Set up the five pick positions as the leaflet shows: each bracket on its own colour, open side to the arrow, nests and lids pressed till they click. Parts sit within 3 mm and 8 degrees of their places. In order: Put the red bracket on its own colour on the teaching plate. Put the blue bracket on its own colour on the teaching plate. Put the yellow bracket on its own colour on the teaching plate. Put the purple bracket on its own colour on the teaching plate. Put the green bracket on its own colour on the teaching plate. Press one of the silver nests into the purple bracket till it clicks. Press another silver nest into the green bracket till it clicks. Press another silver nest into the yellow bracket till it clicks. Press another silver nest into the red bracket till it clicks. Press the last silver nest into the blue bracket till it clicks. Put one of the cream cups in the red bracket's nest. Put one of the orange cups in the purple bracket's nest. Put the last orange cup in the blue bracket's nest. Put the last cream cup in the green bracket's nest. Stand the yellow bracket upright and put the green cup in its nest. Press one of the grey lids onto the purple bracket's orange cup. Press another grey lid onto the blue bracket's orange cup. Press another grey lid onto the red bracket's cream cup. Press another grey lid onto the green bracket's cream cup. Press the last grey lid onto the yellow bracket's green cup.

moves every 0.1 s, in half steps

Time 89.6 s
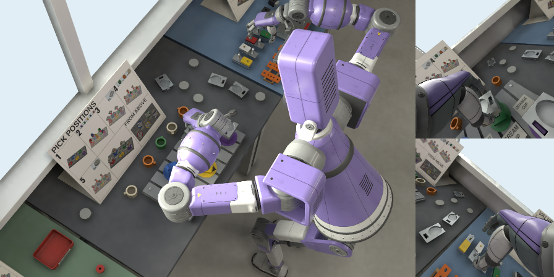C562 R555860541499600500407499537064t515507625i523586625m506586625r490540566e651813516 L494877453500600500568500427044t515483624i523424625m507424625r490458556e479827365

hold
L500502502
L502504502500502502500
L502508502498504504500
L502510500
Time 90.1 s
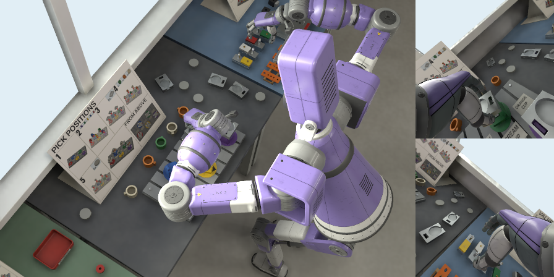C562 R555860541499600500407499537064t515507625i523586625m506586625r490540566e651813516 L494879453499600499567500426044t515483624i523424625m507424625r490458556e479828365

L500510500
L500510500
L500510500
L500510500
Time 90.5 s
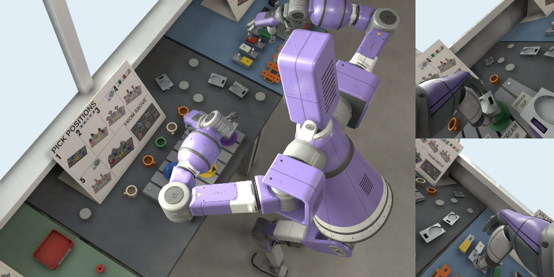C562 R555860541499600500407499537064t515507625i523586625m506586625r490540566e651813516 L494881453499600499567500426044t515483624i523424625m507424625r490458556e480829366

L500510500
L500510500
L500510500
L500510500
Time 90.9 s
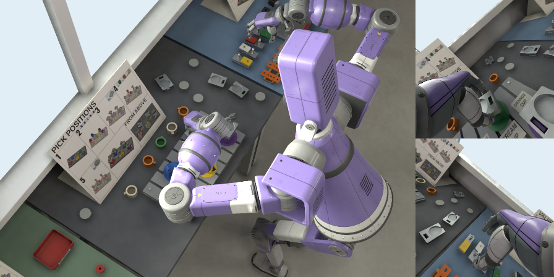C562 R555860541499600500407499537064t515507625i523586625m506586625r490540566e651813516 L494883453498600499567501426044t515483624i523424625m506424625r490458556e480830365

L500512500
hold
hold
R484504497500504498500t500494500i500507500m500507500 L500506500t501482497i500509499m500509498
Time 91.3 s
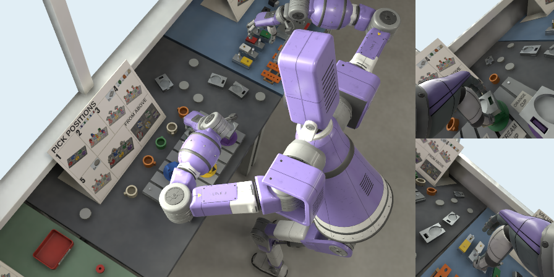C562 R555860541499600500407499537064t515507625i523586625m506586625r490540566e651813516 L494883453498600500567501426044t515483624i523424625m506424625r490458556e480831365

R466508492500506498500t500493500 L500500500t500499500i500500501m500501500
R447514487500510500500 L500498500t500501500i500499500m500499500
R429520480500514500500 Lt500501500i500498500m500498500
R409526473500518500500 L500498500t500501500m500498500
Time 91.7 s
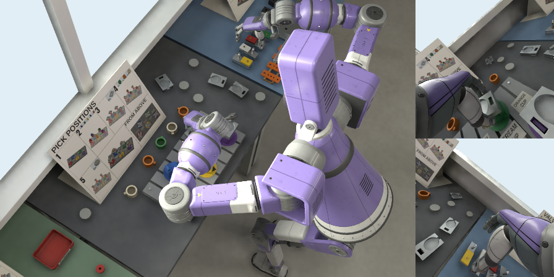C562 R542864538500600499411500545077t515501625i523593625m506593625r490540566e641814521 L494882453499600499567500426049t515486625i523422625m507422625r490458556e480830366

R393528472502520500500 L500494500t500502500i500498500m500498500
R385530472502522500500 L500486500t500509500i500492500m500492500r500501504e498486502
R385530472500522500500 L498478496t500507500i500491500m500493500r500502506
R385530472500522502500e371514511 L491468480500498500500i500495500r500502506
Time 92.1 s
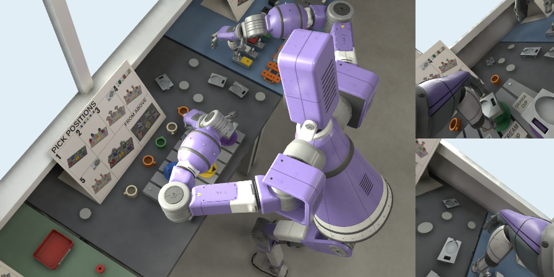C562 R518870532500600499419501559077t515500625i523593625m506593625r490540566e616818529 L494879452499600499567500426063t515493625i523414625m507415625r490459561e479828365

R383530474502522502500 L480462459t500501500r500501505
R381530474502522500500 L465464434500498500500r500500504
R381534474502522500500 L452470415500498498500t500499500
R383532474502522500500 L449476405500496498500
